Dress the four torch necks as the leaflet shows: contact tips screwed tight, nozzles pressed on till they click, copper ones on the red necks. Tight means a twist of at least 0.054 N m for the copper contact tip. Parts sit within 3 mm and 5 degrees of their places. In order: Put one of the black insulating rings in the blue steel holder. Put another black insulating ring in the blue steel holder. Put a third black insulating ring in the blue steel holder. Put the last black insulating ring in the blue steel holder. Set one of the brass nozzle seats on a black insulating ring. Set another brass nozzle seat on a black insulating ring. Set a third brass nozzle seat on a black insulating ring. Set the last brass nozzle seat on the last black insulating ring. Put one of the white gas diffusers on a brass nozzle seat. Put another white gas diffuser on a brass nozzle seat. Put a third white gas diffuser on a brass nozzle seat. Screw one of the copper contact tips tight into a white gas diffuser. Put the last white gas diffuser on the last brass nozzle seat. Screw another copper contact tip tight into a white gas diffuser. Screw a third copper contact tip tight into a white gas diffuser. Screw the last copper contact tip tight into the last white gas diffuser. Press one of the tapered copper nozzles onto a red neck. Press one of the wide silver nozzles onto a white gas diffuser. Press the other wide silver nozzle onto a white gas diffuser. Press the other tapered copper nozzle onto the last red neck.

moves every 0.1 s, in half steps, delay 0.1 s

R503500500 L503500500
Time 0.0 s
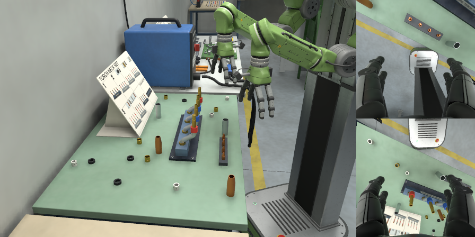C527 R547607564501600498530498405126t518426647i518574647m482574647r482426647e611574597 L565611495503600498469503595126t518574647i518426647m482426647r482574647e638576502

hold
hold
L500498500
R500498500
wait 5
R503494500 L503494500
R503480500e500482500 L503480500e500482500
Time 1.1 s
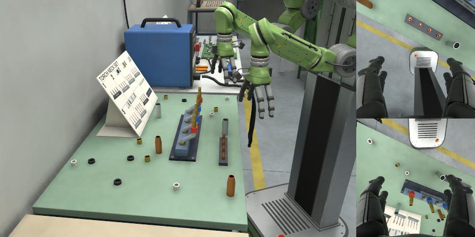C527 R546607564501600498530498405126t518426647i518574647m482574647r482426647e611573597 L565611495503600498469503595126t518574647i518426647m482426647r482574647e638576502

R501464502e500466500 L501464502e500466500
R501452502e500454500 L501452502e500454500
R503450500e500452500 L503450500e500452500
R503456500e500456500 L502456499e500456500
R502468499e503466500 L502468499e503466500
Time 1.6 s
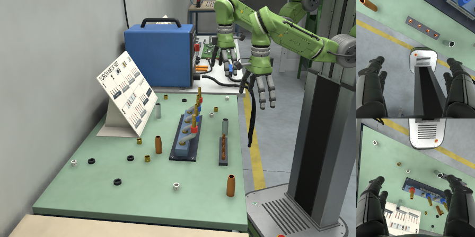C527 R547596565501600499530498405126t518426647i518574647m482574647r482426647e611562597 L565600495503600498469503595126t518574647i518426647m482426647r482574647e638564502

Re500486500
Re500498500 Le503496500
hold
hold
hold
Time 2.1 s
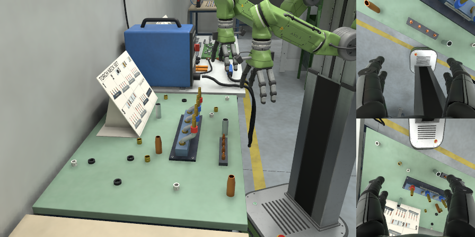C527 R546594564501600499530498405126t518426647i518574647m482574647r482426647e611560597 L565597495503600498469503595126t518574647i518426647m482426647r482574647e638562502

B502502497
B509507489
B520514478
B531520466
B539526456
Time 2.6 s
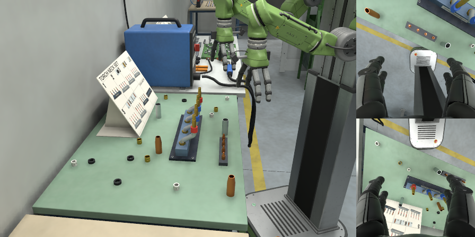C527 R543593564500600498524498403126t518426647i518574647m482574647r482426647e607560592 L557596494502600497475503597126t518574647i518426647m482426647r482574647e629562495

B545531449
B550533445
B553534441
B553534441
B550533444
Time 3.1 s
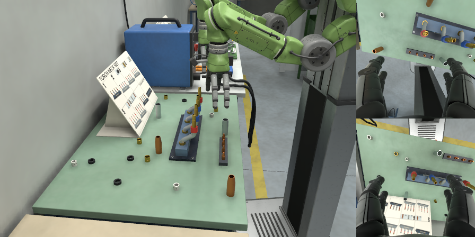C527 R523594560501600499503498400126t518426647i518574647m482574647r482426647e594560575 L523597488502600497496503600126t518574647i518426647m482426647r482574647e595562476

L502498506 B546530449
B539526456
R505498504 B530520466
B520514477
B510507488
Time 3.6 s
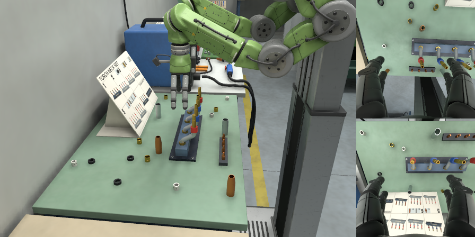C527 R509594560501600498488499401126t518426647i518574647m482574647r482426647e582560565 L498597489502600497511503599126t518574647i518426647m482426647r482574647e568562467

hold
hold
hold
hold
hold
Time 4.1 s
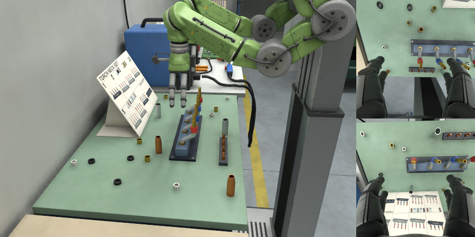C527 R511594562500600498488498401126t518426647i518574647m482574647r482426647e582560565 L499597491502600497511503599126t518574647i518426647m482426647r482574647e567562467

hold
hold
hold
hold
L488502501500488500500t500496500i500504500m500504500r500496500
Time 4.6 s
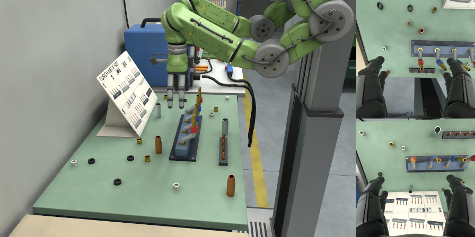C527 R510594561500600498488498401126t518426647i518574647m482574647r482426647e582560564 L498597490502600497511503599126t518574647i518426647m482426647r482574647e567562466

L468508500500474500500t500490500i500510500m500510500r500490500
L463510499500468500500t500488500i500512500m500512500r500488500
L464508498500464500500t500490500i500511500m500511500r500489500
L467506498501464502500t500493500i500511500m500511500r500489500
L473506499500464503500t500494500i500511500m500511500r500489500e476504507
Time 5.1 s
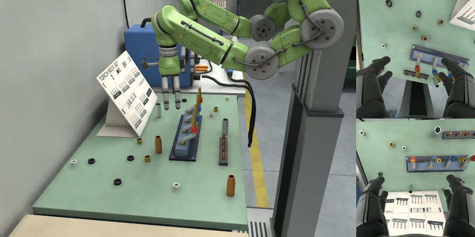C527 R509594561500600498488498401126t518426647i518574647m482574647r482426647e582560564 L489599490503600498482503598103t518560647i518441647m482441647r482559647e559565469

L476506500498462501500t500495500i500511500m500511500r500489500e480496506
L477506499500462500500t500494500i500511500m500511500r500489500e479498505
L476508497501464502500t500493500i500511500m500511500r500489500e479500505
L473506497500464503500t500492500i500511500m500511500r500489500e481500504
L476506500501464502500t500492500i500512500m500512500r500488500e481498504
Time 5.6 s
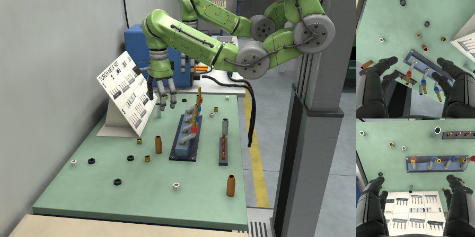C527 R510594561500600498488498401126t518426647i518574647m482574647r482426647e582560564 L482602489504600498449503586076t518550647i518458647m482458647r482542647e553564471

L478506500501464502500t500491500i500505500m500505500r500495500e481500504
L478506500498464501500t500491500i500505500m500505500r500495500
L478506500500462500500t500491500i500504500m500504500r500496500
L477504499501462502500t500498499i500506499m500506499r500494499
L478504496500464503500t500486497i500523494m500523494r500477494
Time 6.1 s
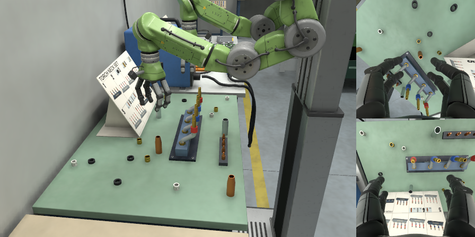C527 R510594561500600498488498401126t518426647i518574647m482574647r482426647e582560564 L476604490504600500422503563055t518537647i518467647m482467647r482533647e546565472

L481504497498464501500t500496500i500501500m500501500r500499500
L482506498500464500500t500489499i500510498m500510498r500490498
L482506498500464500500t500503501i500489502m500489502r500511502
L480506499501464502500i500492501m500492501r500508501
L480508499501464502500
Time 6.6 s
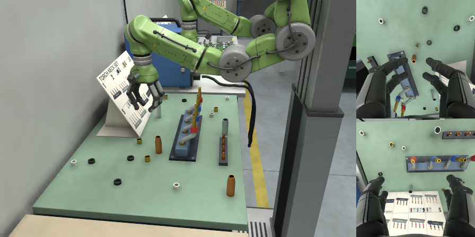C527 R510594561500600498488498401126t518426647i518574647m482574647r482426647e582560564 L470606489504600501405503532044t518531646i518471646m482471646r482529646e541567473

L482508498500462500500
L484508499498462501500
L484510499498464501500
L483512500500464500500
L482512498501464502500
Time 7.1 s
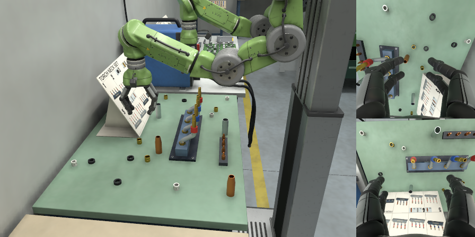C527 R510594561500600498488498401126t518426647i518574647m482574647r482426647e582560564 L465609489504600502400504497050t518533646i518467646m482467646r482533646e536570474

L483512497501464502500
L486512498500464500500
L487514499500464500500
L484514499500462503500
L483516500500462503500
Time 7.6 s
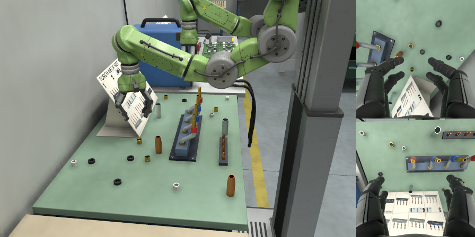C527 R510594561500600498488498401126t518426647i518574647m482574647r482426647e582560564 L460613489502600503407503463050t518533646i518467646m482467646r482533646e532573474

L486518500500464500500
L487518499500464500500
L489518498500464500500
L490520500501464502500
L490522500500464503500
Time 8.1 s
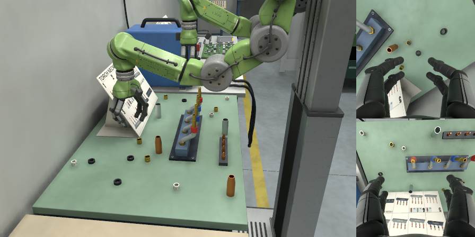C527 R510594561500600498488498401126t518426647i518574647m482574647r482426647e582560564 L456618490501600503425503434050t518533646i518467646m482467646r482533646e528575474

L493522500500462500500
L493522500500462500500
L493524500501464502500
L494526499501464502500
L496528498500464500500
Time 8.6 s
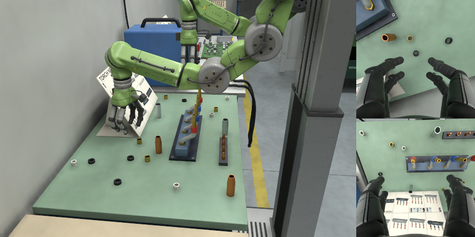C527 R510594561500600498488498401126t518426647i518574647m482574647r482426647e582560564 L453625490500600504453503412050t518533646i518467646m482467646r482533646e527577475

L497534500500464500500
L497538500500462503500
L498542501500464503500
L500546503500476500500
L500548503500488500500
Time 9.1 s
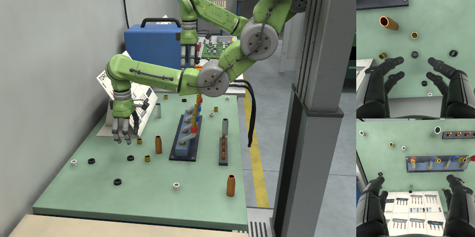C527 R510594561500600498488498401126t518426647i518574647m482574647r482426647e582560564 L452637491500600503483503402050t518533646i518467646m482467646r482533646e526579475

L500540500501494502500
L502530499
L503514498
hold
hold
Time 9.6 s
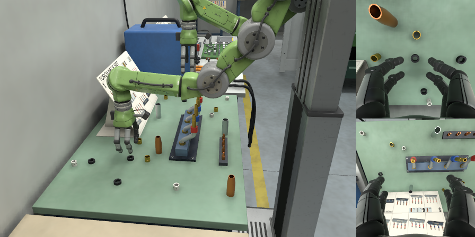C527 R510594561500600498488498401126t518426647i518574647m482574647r482426647e582560564 L452644491499600503485503401050t518533646i518467646m482467646r482533646e526580475

hold
hold
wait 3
L503502500t500495500i500505500m500505500r500495500
L504508499t500490500i500510500m500510500r500490500
L504512499t500492499i500512498m500512498r500488498
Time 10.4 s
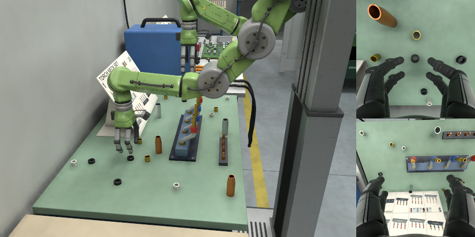C527 R510594561500600498488498401126t518426647i518574647m482574647r482426647e582560564 L452645491499600503485503401042t518529646i518471646m482471646r482529646e527580475

L504514499t500499500i500501500m500501500r500499500
L503512500t500498501i500502501m500502501r500498501
L503510500t500490497i500514496m500514496r500486496
L503508500t500499500i500501500m500501500r500499500
L504506499t500493498i500509497m500509497r500491497
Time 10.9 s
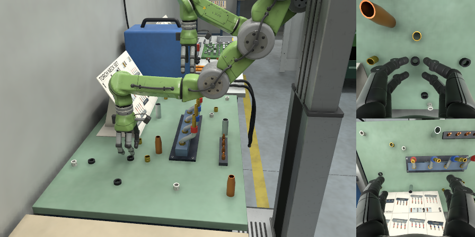C527 R510594561500600498488498401126t518426647i518574647m482574647r482426647e582560564 L452648491499600503485503401020t518519645i518483644m482483644r482517644e527580475

Lt500504502i500493502m500493502r500507502
hold
Li500494502m500494502r500506502
hold
hold
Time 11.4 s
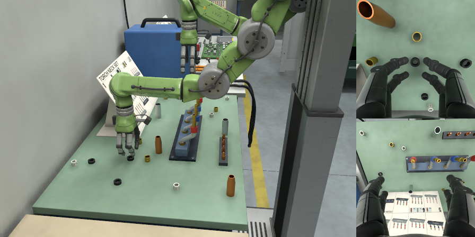C527 R510594561500600498488498401126t518426647i518574647m482574647r482426647e582560564 L453648491499600503485503401030t518523647i518477646m482477646r482523646e527581475

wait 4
L494502502t500503500i500498500m500498500r500502500
L486506505t500504500i500496500m500496500r500504500
L482510505
L482514503
L487516502
